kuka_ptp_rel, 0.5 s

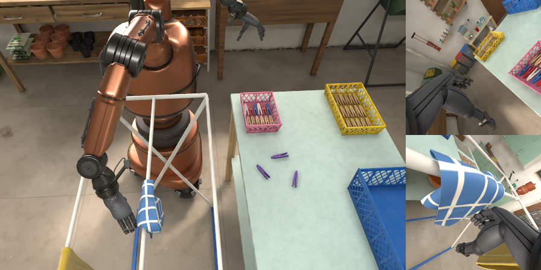R joints 91 45 -22 82 90 41 -114, -33 -744 949, 0 1 -100, 53 -85 0, 55, tips 12 6 105, 18 73 106, 3 73 105, -11 74 103. L joints -74 51 -49 125 45 -2 -8, 428 -32 1080, 0 0 -100, -100 0 0, 81, tips 13 10 103, 18 -89 104, 3 -89 105, -11 -90 102. Torso joints 250. Camera 185 -1111 1814, 2 61 -79, 100 -5 -1

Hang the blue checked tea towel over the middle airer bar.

R: PTP_REL {A1 -0.09, A2 -10.66, A3 -3.03, A4 4.42, A5 -6.89, A6 4.39, A7 6.15}
R: GRIP(56.8)
L: PTP_REL {A1 0.01, A2 0.04, A3 -0.01, A4 -0.05, A5 0.01, A6 0.04, A7 0.00}
